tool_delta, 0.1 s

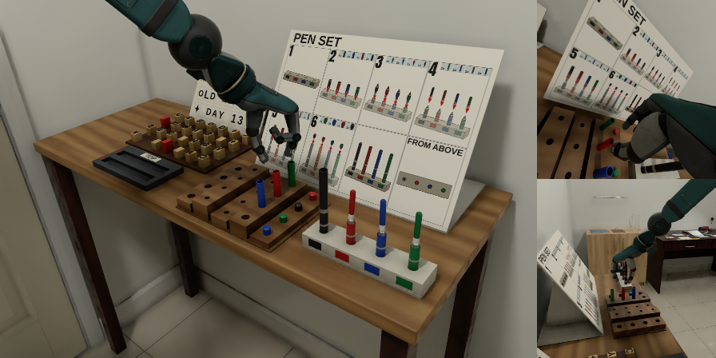R -9 340 707, 1 100 0, 93 -1 36, 17, tips 15 24 124, 15 69 125, 6 43 74. Camera 1257, -3 48 87, 100 7 0

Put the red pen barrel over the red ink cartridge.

R501499509501500500501t500500500i500500500m500500499
